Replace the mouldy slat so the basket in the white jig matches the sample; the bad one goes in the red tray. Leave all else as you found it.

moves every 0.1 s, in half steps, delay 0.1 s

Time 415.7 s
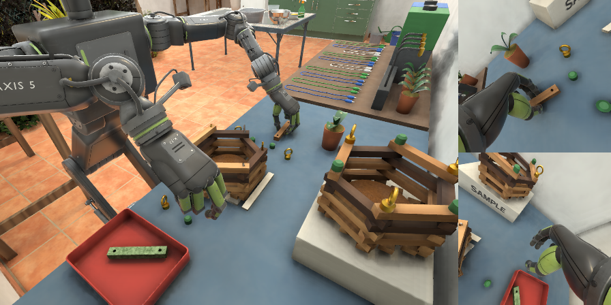C539 R489582316500600500584500446034t515522624i524571625m507571625r490540566l478540559e394528306 L547619429500600500417500555016t515469625i524438625m506438626r490460566l478461559e504551514

Lt500498499i500501500m500501499
Lt501494498i499501499m500503498r500499499
Lt501489497i499503499m500505498r500500497l501499498
L498498501t501488497i499504499m500506498
Li499505499r500500497l501499497
L498494501r500500497
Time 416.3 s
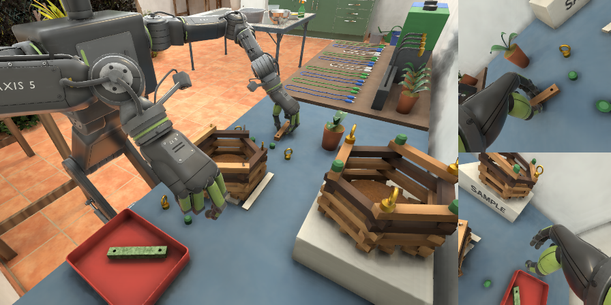C539 R489582316500600500584500446034t515522624i524571625m507571625r490540566l478540559e394528306 L547619429500600500417500555014t515467624i524438625m506439625r490460563l479460557e503551514

L498480501r500500497l500500498
L497460497t500490497r500500497l500500498
L488446487502490499500
L477436475502480499500r500499497l500499498
L469426461500470500500
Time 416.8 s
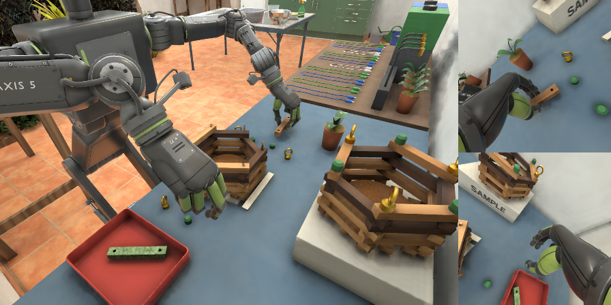C539 R489582316500600500584500446034t515522624i524571625m507571625r490540566l478540559e394528306 L546610428500600500414500551014t515467624i523438625m506439625r491460559l479460554e504549513

L463418452500462500500l500499498e529468443
L459416447502458499500r499499498l500499498
L456420444502456499500
L448434437503456501500
L442452426503456501500r500498499
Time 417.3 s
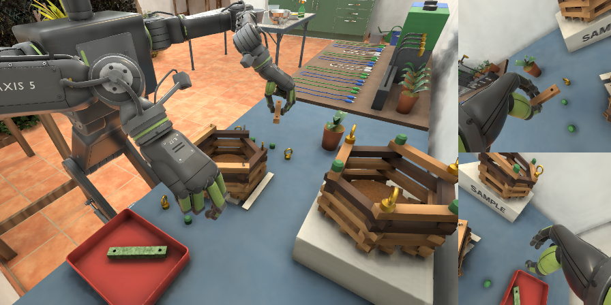C539 R489582316500600500584500446034t515522624i524571625m507571625r490540566l478540559e394528306 L535589413500600499401500516014t515467624i523438625m506439625r490459556l478458551e513540492

L439470419502456499500e515470362
L434484417500456500500e499454360
L434490417501458502500e481440363
R496498502 L437490420502458499500e466436367
L443490428502462499500e456446382
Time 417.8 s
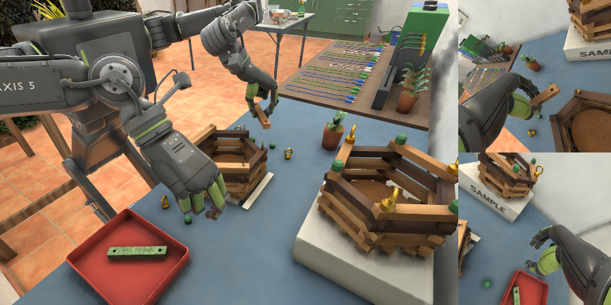C539 R489583316500600500584500446034t515522624i524571625m507571625r490540566l478540559e394528306 L518583391500600500403500475014t515467624i523438625m506439625r490457555l478458551e511526455

L449494439500468500500e454460402
L467508462498480501500e464472437
L487516484498490501500
L497510499
hold
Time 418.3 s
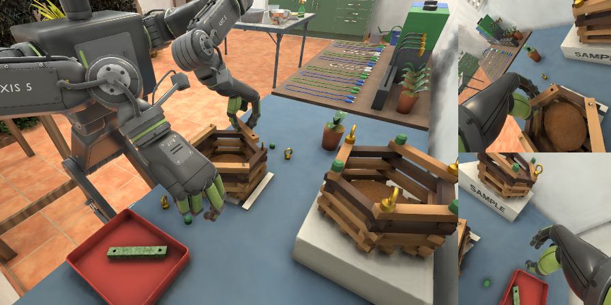C539 R488582315500600501584500446034t515522624i524571625m507571625r490540566l478540559e394528306 L509585378500600500411500454014t515467624i523438625m506439625r490457555l478458551e503521440

hold
hold
hold
hold
hold
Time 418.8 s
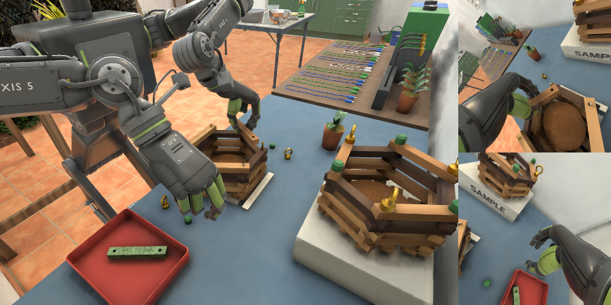C539 R488582315500600501584500446034t515522624i524571625m507571625r490540566l478540559e394528306 L509585378500600500411500455014t515467624i523438625m506439625r490457555l478458551e503521440

hold
hold
L502498504
L502498506
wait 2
L499498503
hold
L507500506
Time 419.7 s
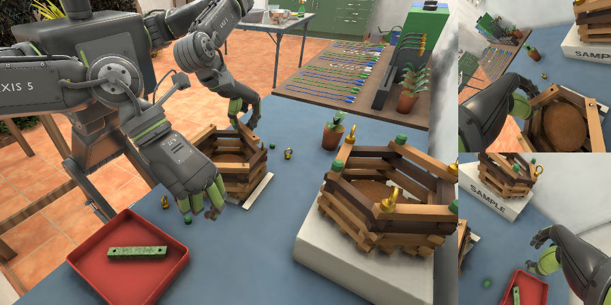C539 R488582315500600501584500446034t515522624i524571625m507571625r490540566l478540559e394528306 L509585379500600500411500455014t515467624i523438625m506439625r490457555l478458551e504521440

L520502513500502500500
L529502518
L528502521500502500500
L519502516
hold
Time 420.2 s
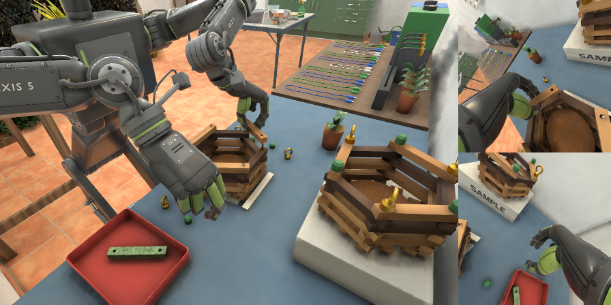C539 R488582316500600500584500446034t515522624i524571625m507571625r490540566l478540559e394528306 L516586382499600500410500456014t515467624i523438625m506439625r490457555l478458551e506522445

L501498502
hold
hold
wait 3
L499500503500502500500
L499504503
